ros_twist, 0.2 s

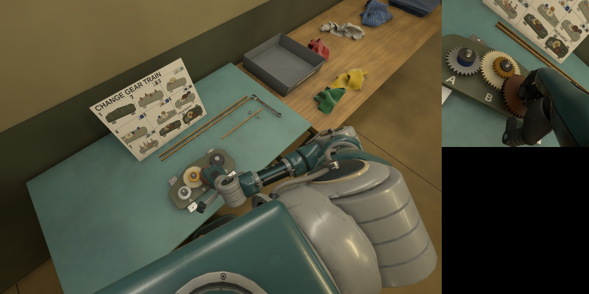R 290 -75 910, 1 0 -100, 99 17 1, 24, tips 16 17 107, 17 69 106, 6 43 74, -10 40 66, -21 39 59. Base. Camera 107 -32 1614, 40 -19 -90, -43 -90 0

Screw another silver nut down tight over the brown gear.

twist: {linear: {x: 0.072, y: -0.005, z: 0.002}, angular: {x: -0.02, y: 0.01, z: 0.00}}
gripper: {position: 0.026}
thumb: {thumb_x: 0.000, thumb_y: 0.000, thumb_z: 0.000}
index: {index_x: -0.005, index_y: 0.018, index_z: 0.006}
middle: {middle_x: 0.000, middle_y: 0.000, middle_z: 0.000}
ring: {ring_x: 0.000, ring_y: 0.000, ring_z: 0.000}
little: {little_x: 0.000, little_y: 0.000, little_z: 0.000}
cmd_vel: {linear: {x: 0.001, y: 0.004}, angular: {z: 0.01}}
